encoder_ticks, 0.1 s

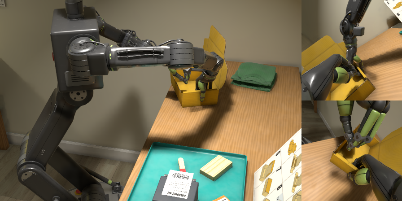R joints 94 13 -122 68 -48 45 123, 525 -15 879, 0 -16 -99, -2 99 -16, 5, tips 16 48 122, 21 67 125, 4 67 125, -12 66 121, -27 65 109. L joints 48 34 -71 129 3 -77 69, 453 22 956, 37 -18 -91, -88 25 -41, 0, tips 15 -51 121, 23 -53 126, 5 -50 124, -13 -51 122, -27 -53 110. Torso joints 445. Base. Camera 66 -1422 1732, 14 85 -50, 98 -17 -2
3118,2200,665,2822,1502,2558,3451,5,16,48,122,21,67,125,4,67,125,-12,66,121,-27,65,109,2592,2431,1239,3513,2085,1174,2829,0,15,-51,121,23,-53,126,5,-50,124,-13,-51,122,-27,-53,110,445,0,0,2048

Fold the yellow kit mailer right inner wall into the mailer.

3116,2200,661,2820,1500,2557,3452,0,19,67,111,20,52,120,4,62,123,-12,61,119,-27,65,109,2588,2382,1222,3504,2038,1105,2862,0,18,-73,109,19,-35,117,5,-44,121,-13,-51,122,-27,-53,110,445,0,0,2048
